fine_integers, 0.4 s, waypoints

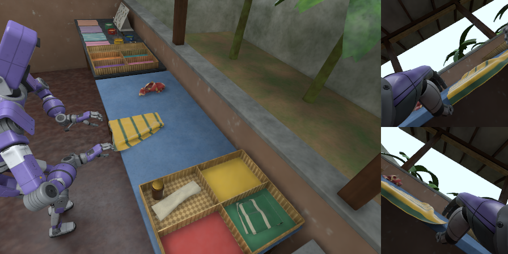R 452 -138 14, 78 13 -62, 61 10 79, 45, tips 15 17 124, 21 77 126, 4 77 125, -13 77 121. L 438 156 12, 78 -14 -62, -61 11 -79, 45, tips 15 -17 125, 21 -77 126, 4 -77 125, -13 -77 122. Base. Camera 406 -1084 1025, 41 63 -66, 89 -45 11
45162,-13830,1376,15527,18399,8987,4499,1474,1684,12411,2098,7696,12557,418,7669,12519,-1264,7742,12135,43822,15612,1225,-15458,18471,-8999,4457,1479,-1718,12469,2111,-7686,12562,382,-7664,12527,-1281,-7686,12178,0,0,0

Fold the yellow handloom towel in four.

50417,-13448,980,15528,18399,8976,4451,1473,1786,12410,2098,7596,12557,318,7670,12519,-1261,7565,12136,43825,15617,1223,-15458,18472,-9001,4437,1457,-1697,12467,2107,-7670,12562,385,-7671,12523,-1278,-7704,12180,3,0,0
